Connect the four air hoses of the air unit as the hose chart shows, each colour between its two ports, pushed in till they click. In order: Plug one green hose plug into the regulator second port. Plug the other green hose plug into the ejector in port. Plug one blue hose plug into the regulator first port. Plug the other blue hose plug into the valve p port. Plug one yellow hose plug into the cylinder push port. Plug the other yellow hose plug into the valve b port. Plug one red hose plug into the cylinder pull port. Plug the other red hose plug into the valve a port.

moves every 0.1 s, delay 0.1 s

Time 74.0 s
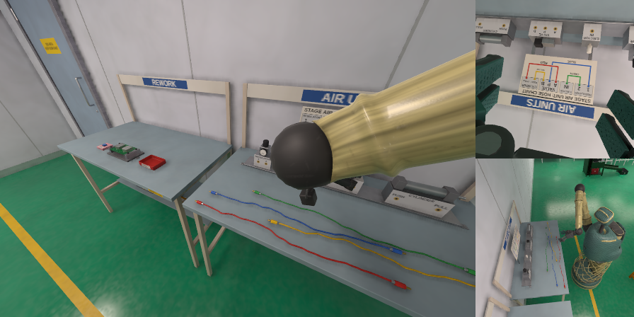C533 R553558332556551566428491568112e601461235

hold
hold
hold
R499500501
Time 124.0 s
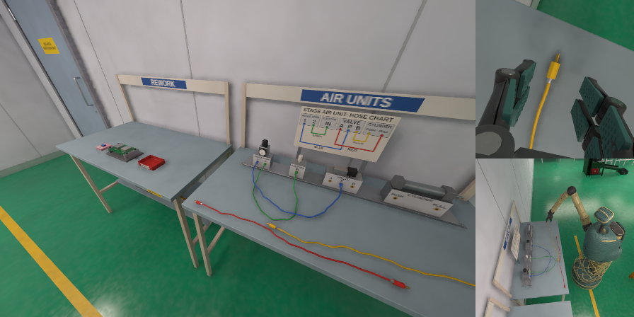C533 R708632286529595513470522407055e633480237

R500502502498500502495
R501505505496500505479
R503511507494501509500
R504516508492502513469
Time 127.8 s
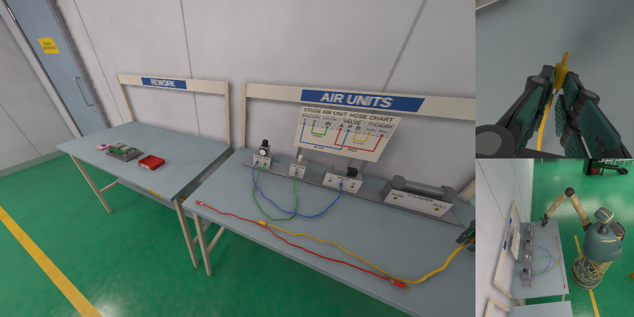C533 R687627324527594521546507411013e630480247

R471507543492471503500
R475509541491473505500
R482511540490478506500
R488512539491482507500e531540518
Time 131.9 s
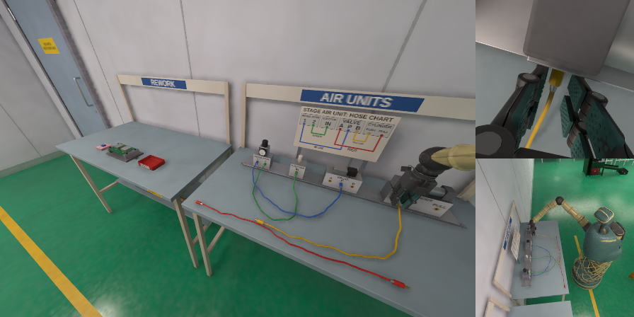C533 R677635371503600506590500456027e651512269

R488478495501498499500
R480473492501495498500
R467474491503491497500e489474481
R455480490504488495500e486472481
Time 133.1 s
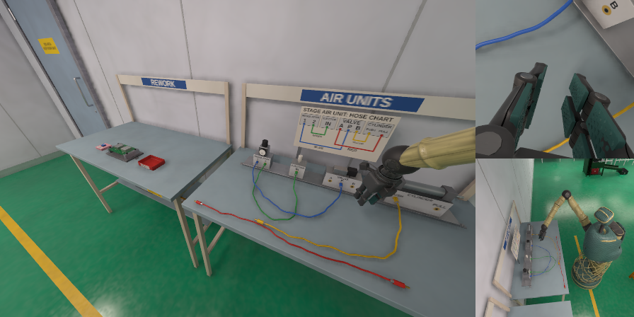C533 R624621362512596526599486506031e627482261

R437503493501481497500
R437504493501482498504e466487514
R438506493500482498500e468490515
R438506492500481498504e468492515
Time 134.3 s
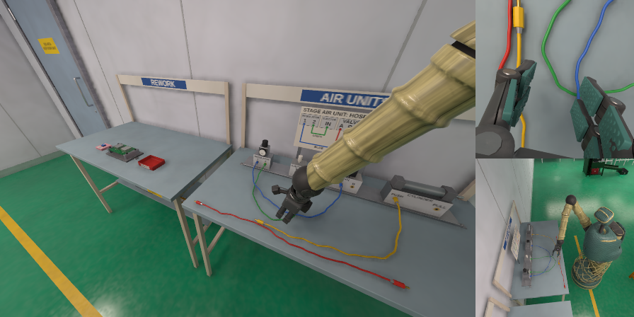C533 R541630351497595531558477578055e577471283

R462504496499489500500e488505512
R476502498499493500500e494504508
R489501500e499502504
R497500501e502501502
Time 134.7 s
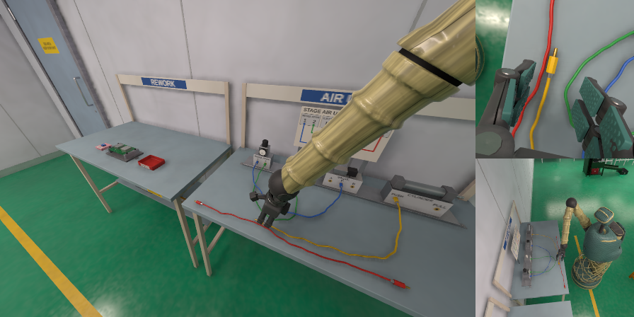C533 R527631349494596529546477586055e572473286

Re503501500
hold
hold
hold
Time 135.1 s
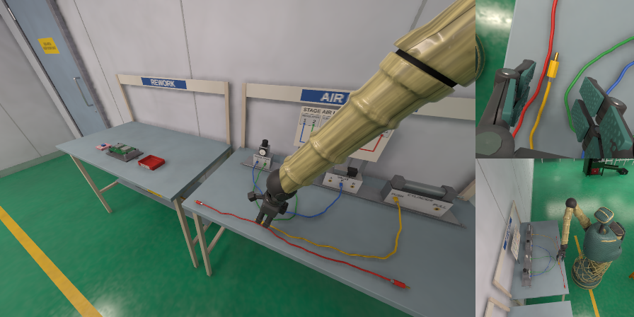C533 R527631349494596529546477586055e572473286

hold
hold
R501501500
hold
R500500500
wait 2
R500502502498500499496
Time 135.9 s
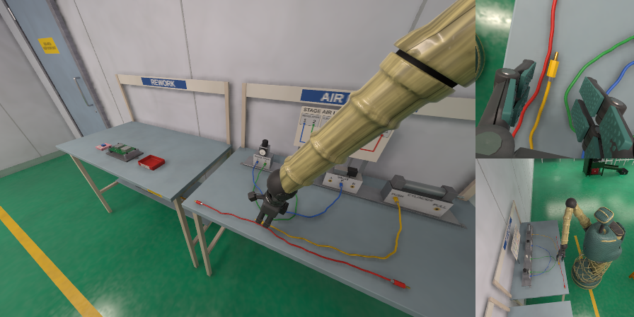C533 R527631349494596529547477586055e572473286

R500506503494500498481
R501511505489500497500
R502515506485500495484
R501518505483500495500
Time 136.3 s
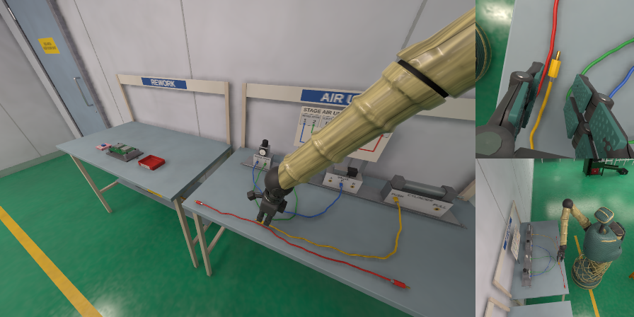C533 R527634350496598521546483587036e583480293

R501519505485500496496
R501517503490500497500e508525523
R500514501e501515515
R499511500499500499500e497508509
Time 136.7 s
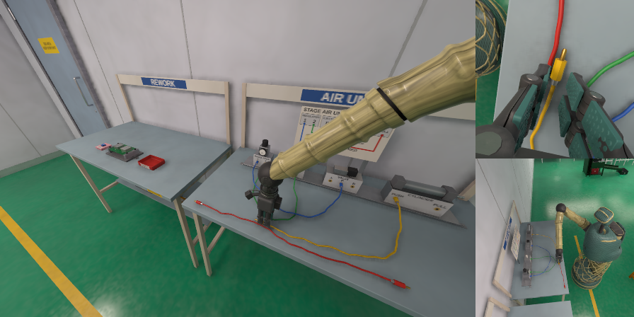C533 R527641352502600500545499589022e592494305

R499508500e496504506
R499506500e497502504
R500504500e498501502
R500503500e498501501
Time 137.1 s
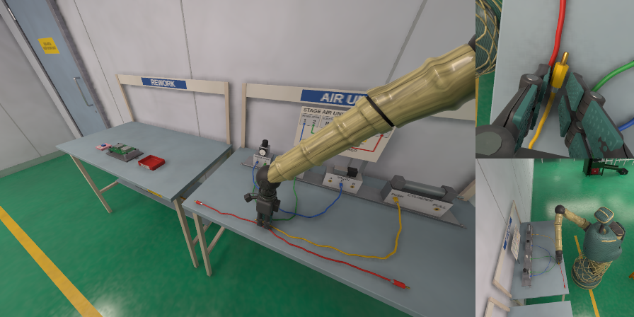C533 R527646352503600499545500589022e591497308

Re498501501
R500503500500500500477
hold
hold
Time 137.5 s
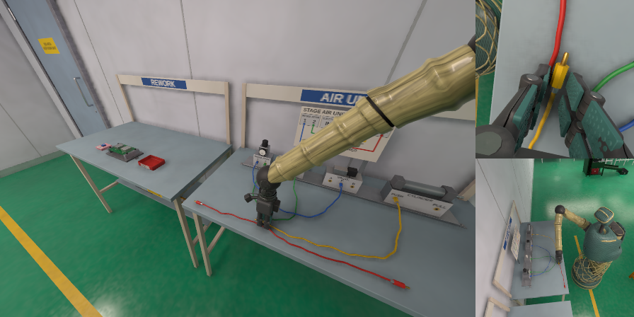C533 R527645352503600499545500589016e591497308

hold
hold
hold
R501498501
R502491501500501499500
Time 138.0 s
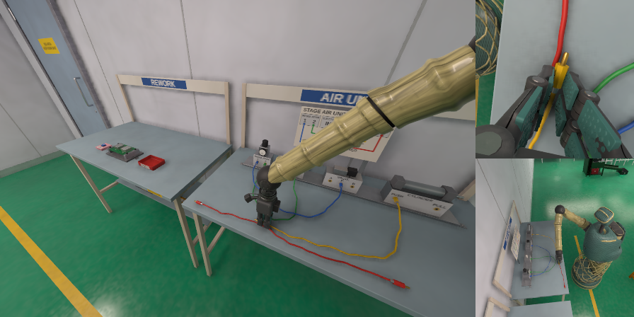C533 R527645352502600499545500589014e591497309

R506480501502503500500
R512470502504505501500
R524468503508510502500
R536472506511515503500
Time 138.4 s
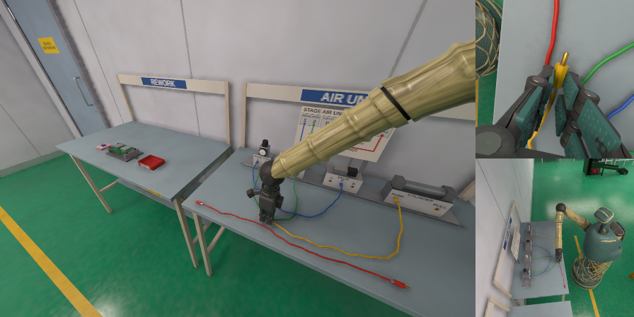C533 R530638353502600502549498587014e594491302

R546479508514520504500e510471458
R552486509515522504500
R555491510513523504500
R557493510511524503500
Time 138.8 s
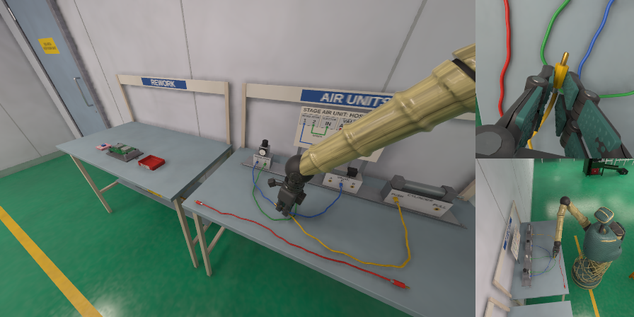C533 R548629356499598521571486569014e598479285

R559494510508525503500
R560496509506525503500e493491488
R561499509503526504500
R560501509501525504500
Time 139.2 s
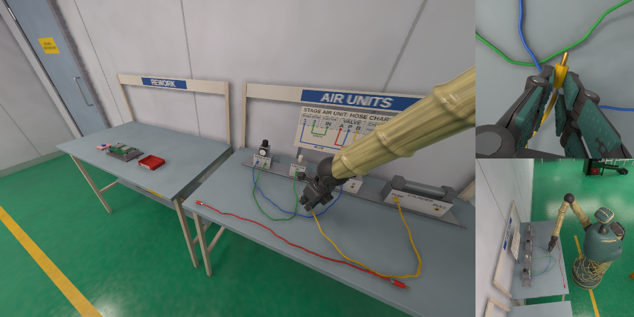C533 R574626360503595532591484537014e595473276

R558502509499524504500
R556503509497524504500e537515497
R556505509494524505500
R556507508492524506500
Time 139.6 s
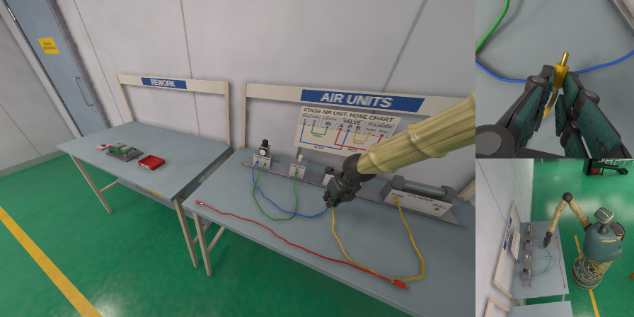C533 R598627364508595529600491502014e608477274

R553509509491522507500
R550509511490521506500e539532505
R544509515490517506500e531532511
R539510518490514505500e523531516
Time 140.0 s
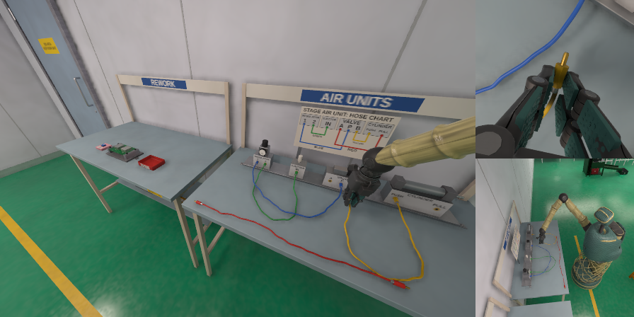C533 R621630368506599514595499470014e627490274

R529509521492509504500
R520507521495505502500
R512504517497502501500
R506502511
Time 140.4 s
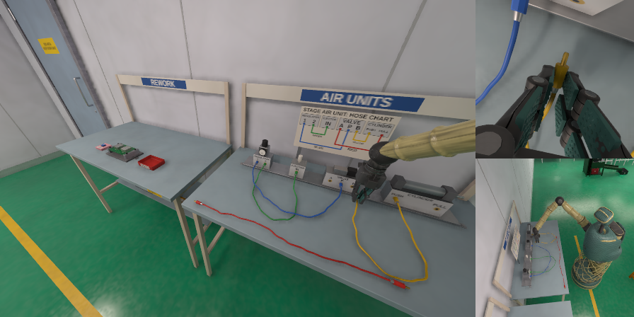C533 R635635378500600500590500456014e635503283

R502501506
R500500502500500500500
hold
hold
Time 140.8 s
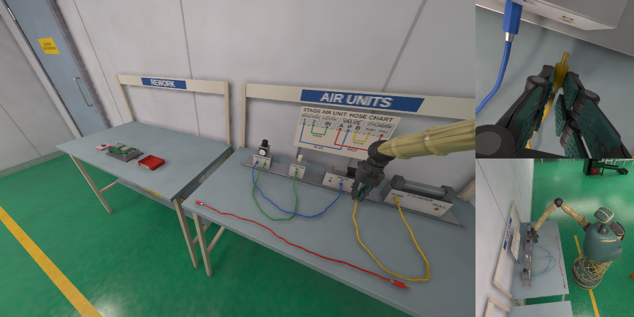C533 R636635380500600499590500455014e635505284

hold
hold
R499499499
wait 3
R500499502
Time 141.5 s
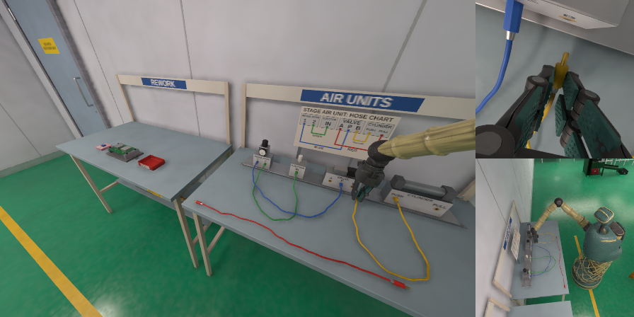C533 R636635380500600499590500455014e635504284

R500499505
R500500509
R501500513
R503500514
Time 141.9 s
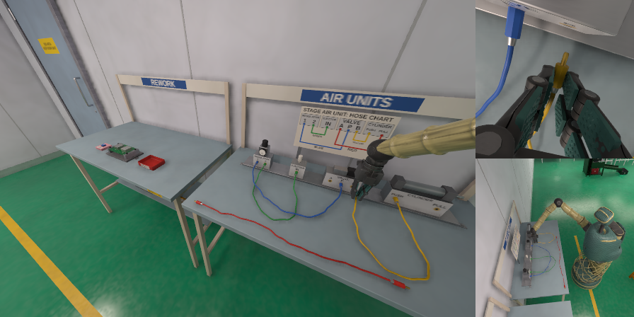C533 R636635383500600499590500456014e634506287

R503499513
R503499511
R502499510e502507505
R503499510
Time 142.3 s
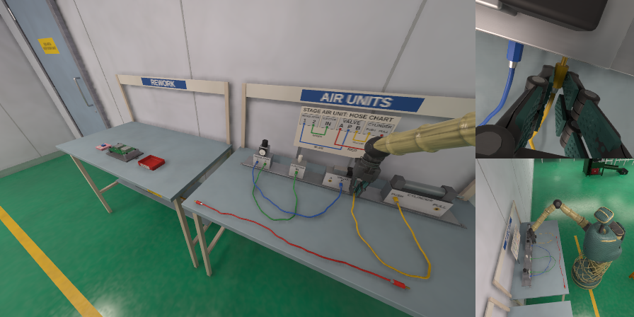C533 R638635387500600499590500455014e634508289

R505498510
R505498509
R505498510502500499500
R505498510
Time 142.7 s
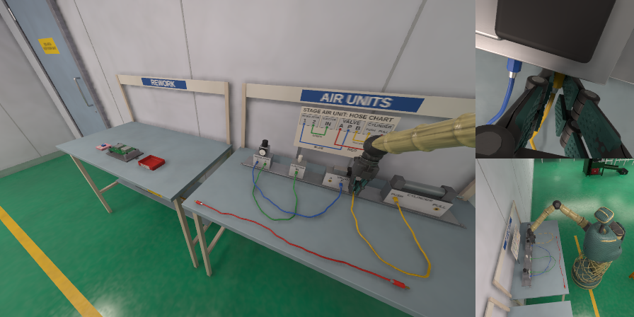C533 R639635390499600497590500456014e635511292

R504497508
hold
hold
R502498503
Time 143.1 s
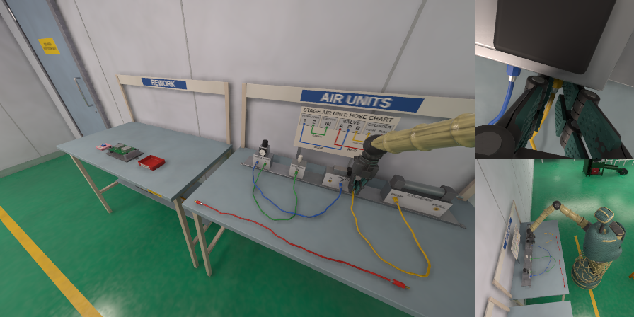C533 R639635391498600497590500456014e635512292

R500499499
R499499498
hold
R500498498
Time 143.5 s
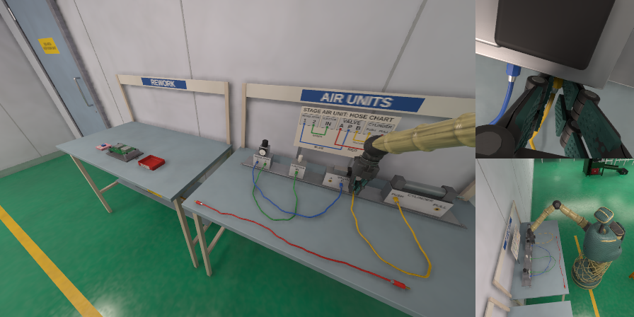C533 R639635390499600499590500456014e634510291

hold
R500498498500500500513
R500498499
hold
hold
